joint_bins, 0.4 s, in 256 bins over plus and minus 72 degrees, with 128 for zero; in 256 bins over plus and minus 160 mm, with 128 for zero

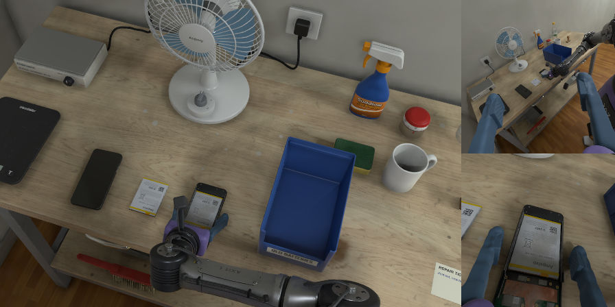R joints 0 61 -35 121 -9 -83 -81, 418 -456 17, 58 -58 -58, -70 -71 0, 90. L joints 61 34 -7 125 -73 85 4, 358 125 491, 14 -94 -33, -99 -16 4, 100. Torso joints 325. Camera -25 -259 1013, 47 -28 -84, -47 -88 3

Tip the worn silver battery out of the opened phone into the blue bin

128 128 128 128 127 128 128 205 128 128 128 128 128 128 128 255 128
